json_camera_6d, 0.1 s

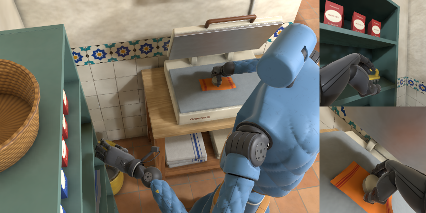R 338 -156 1936, 1 63 77, -17 -76 63, 53, tips 17 11 124, 27 80 125, 6 81 125, -15 74 121. L -186 146 1219, -40 -25 88, 84 29 46, 43, tips 17 -17 123, 26 -76 125, 6 -76 125, -15 -76 121. Camera 1431, -1 -63 -77
{"right": {"position": [0.338, -0.156, 1.936], "rotation": [-0.985, 0.139, -0.100, -0.171, -0.762, 0.625], "gripper": 0.053, "thumb": [0.017, 0.011, 0.124], "index": [0.027, 0.080, 0.125], "middle": [0.006, 0.081, 0.125], "ring": [-0.015, 0.074, 0.121]}, "left": {"position": [-0.186, 0.146, 1.219], "rotation": [0.367, -0.925, -0.096, 0.839, 0.285, 0.463], "gripper": 0.043, "thumb": [0.017, -0.017, 0.123], "index": [0.026, -0.076, 0.125], "middle": [0.006, -0.076, 0.125], "ring": [-0.015, -0.076, 0.121]}}

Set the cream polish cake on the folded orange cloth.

{"right": {"position": [0.338, -0.156, 1.936], "rotation": [-0.985, 0.138, -0.101, -0.171, -0.761, 0.625], "gripper": 0.040, "thumb": [0.017, 0.012, 0.124], "index": [0.027, 0.079, 0.125], "middle": [0.006, 0.081, 0.125], "ring": [-0.015, 0.074, 0.121]}, "left": {"position": [-0.187, 0.146, 1.219], "rotation": [0.367, -0.925, -0.095, 0.839, 0.285, 0.463], "gripper": 0.042, "thumb": [0.017, -0.016, 0.123], "index": [0.026, -0.076, 0.125], "middle": [0.006, -0.077, 0.125], "ring": [-0.015, -0.076, 0.121]}}
